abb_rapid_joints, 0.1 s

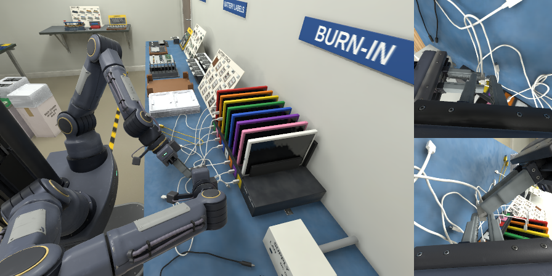R joints 52 47 59 85 1 67 -3, 505 -174 96, 0 87 -50, 0 50 87, 15. L joints -28 40 25 101 -82 33 116, 475 -160 103, 57 -41 -71, 0 86 -50, 22. Torso joints 400. Base. Camera 432 -585 607, 20 74 -64, 97 -24 1
T_ROB_R: MoveAbsJ [51.7,47.3,59.3,85.4,0.7,67.2,-2.6], vmax, fine, tool0;
T_ROB_R: g_MoveTo 15.4;
T_ROB_L: MoveAbsJ [-27.6,40.4,25.2,101.4,-82.2,32.5,115.9], vmax, fine, tool0;
T_ROB_L: g_MoveTo 21.9;
Set_torso [400.4];
Set_base [0.0,0.0,0.0];

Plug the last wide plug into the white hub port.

T_ROB_R: g_MoveTo 12.6;
T_ROB_L: MoveAbsJ [-27.8,41.6,24.7,100.6,-83.0,32.2,116.4], vmax, fine, tool0;
